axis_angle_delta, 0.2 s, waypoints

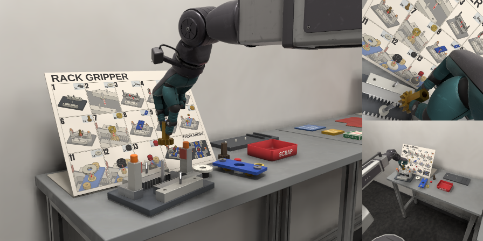R 698 15 148, -1 1 -100, 97 -22 -2, 0, tips 17 36 122, 16 60 122, 7 32 69, -8 28 64, -17 31 56. Camera 165 490 280, 71 -69 -16, -70 -72 -1

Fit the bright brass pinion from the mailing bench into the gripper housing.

position: 0.1 1.2 -2.3; rotation: 0.45 0.49 0.75 0.7; gripper: 0.1; thumb: 0.3 3.2 -1.8; index: 0.6 -3.1 -1.4; middle: 0.0 0.0 0.0; ring: 0.0 0.0 -0.2; little: 0.1 0.0 0.1
